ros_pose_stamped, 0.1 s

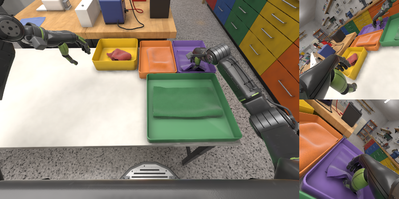R 663 -246 36, 22 1 -97, 97 3 22, 32, tips 15 23 124, 21 70 125, 4 70 125, -12 71 122, -28 73 109. L 552 290 167, 17 -12 -98, -79 58 -21, 54, tips 15 -12 124, 21 -81 125, 4 -81 125, -13 -81 122, -27 -84 109. Base. Head 0 55. Camera 95 1 504, 57 0 -82, 0 -100 0
right_pose: {position: {x: 0.6631, y: -0.2459, z: 0.0360}, orientation: {x: 0.693, y: 0.712, z: 0.082, w: 0.078}}
right_gripper: {position: 0.0319}
right_thumb: {thumb_x: 0.0147, thumb_y: 0.0233, thumb_z: 0.1241}
right_index: {index_x: 0.0209, index_y: 0.0702, index_z: 0.1252}
right_middle: {middle_x: 0.0036, middle_y: 0.0701, middle_z: 0.1253}
right_ring: {ring_x: -0.0124, ring_y: 0.0706, ring_z: 0.1217}
right_little: {little_x: -0.0275, little_y: 0.0728, little_z: 0.1090}
left_pose: {position: {x: 0.5522, y: 0.2904, z: 0.1674}, orientation: {x: -0.450, y: 0.887, z: -0.093, w: 0.046}}
left_gripper: {position: 0.0539}
left_thumb: {thumb_x: 0.0147, thumb_y: -0.0124, thumb_z: 0.1243}
left_index: {index_x: 0.0210, index_y: -0.0814, index_z: 0.1253}
left_middle: {middle_x: 0.0042, middle_y: -0.0812, middle_z: 0.1252}
left_ring: {ring_x: -0.0126, ring_y: -0.0815, ring_z: 0.1219}
left_little: {little_x: -0.0273, little_y: -0.0839, little_z: 0.1092}
base: {forward: 0.0000, left: 0.0000, turn_left: 0.000}
head: {pan: -0.001, tilt: 0.961}

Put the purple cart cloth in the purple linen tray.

right_pose: {position: {x: 0.6615, y: -0.2475, z: 0.0367}, orientation: {x: 0.694, y: 0.713, z: 0.069, w: 0.066}}
right_gripper: {position: 0.0379}
right_thumb: {thumb_x: 0.0147, thumb_y: 0.0193, thumb_z: 0.1241}
right_index: {index_x: 0.0209, index_y: 0.0742, index_z: 0.1252}
right_middle: {middle_x: 0.0036, middle_y: 0.0741, middle_z: 0.1253}
right_ring: {ring_x: -0.0124, ring_y: 0.0746, ring_z: 0.1217}
right_little: {little_x: -0.0275, little_y: 0.0768, little_z: 0.1090}
left_pose: {position: {x: 0.5522, y: 0.2904, z: 0.1673}, orientation: {x: -0.450, y: 0.887, z: -0.093, w: 0.046}}
left_gripper: {position: 0.0535}
left_thumb: {thumb_x: 0.0147, thumb_y: -0.0127, thumb_z: 0.1243}
left_index: {index_x: 0.0210, index_y: -0.0812, index_z: 0.1253}
left_middle: {middle_x: 0.0042, middle_y: -0.0813, middle_z: 0.1252}
left_ring: {ring_x: -0.0126, ring_y: -0.0812, ring_z: 0.1220}
left_little: {little_x: -0.0273, little_y: -0.0833, little_z: 0.1092}
base: {forward: 0.0001, left: -0.0002, turn_left: 0.000}
